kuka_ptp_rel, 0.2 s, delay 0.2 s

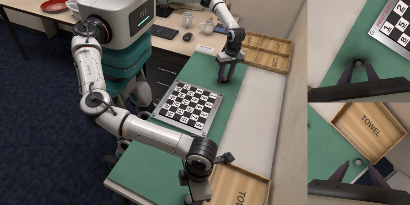R joints 77 50 -75 54 -100 89 -31, 562 -467 74, 0 0 -100, 57 -82 0, 76. L joints 82 39 -95 88 -96 79 0, 507 208 29, 0 0 -100, -77 -64 0, 41. Torso joints 359. Base. Camera 586 -760 788, -32 62 -72, 89 45 -1

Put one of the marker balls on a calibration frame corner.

L: GRIP(20.6)
